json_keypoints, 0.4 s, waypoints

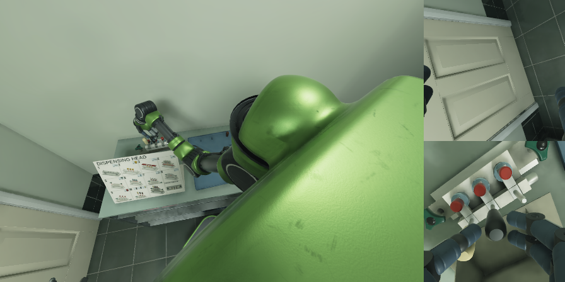R 679 -234 233, -6 -1 -100, -91 -41 5, 27, tips 0 -23 145, 12 21 146, -12 21 146. L 427 422 110, 68 18 -71, -68 -18 -71, 126, tips 0 75 145, 12 -74 147, -12 -74 147. Base. Head -52 55. Camera 78 -57 919, 35 -45 -82, -79 -61 0
{"right": {"points": [685.4, -233.3, 353.0, 700.0, -224.6, 231.9, 657.5, -243.9, 234.4], "thumb": [0.0, -22.6, 145.2], "index": [11.5, 21.3, 146.1], "middle": [-11.5, 21.2, 146.3]}, "left": {"points": [345.2, 399.8, 194.2, 377.5, 408.4, 57.8, 477.1, 435.2, 161.3], "thumb": [0.0, 75.2, 145.4], "index": [11.5, -74.1, 146.5], "middle": [-11.5, -74.1, 146.5]}, "base": [0.0, 0.0, 0.000], "head": [-0.909, 0.959]}

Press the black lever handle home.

{"right": {"points": [683.4, -235.0, 373.9, 697.5, -226.6, 252.8, 656.0, -245.4, 255.3], "thumb": [0.0, -20.6, 145.2], "index": [11.5, 19.9, 146.1], "middle": [-11.5, 19.8, 146.2]}, "left": {"points": [345.3, 399.9, 194.2, 377.5, 408.5, 57.7, 477.1, 435.3, 161.2]}, "head": [-0.907, 0.959]}
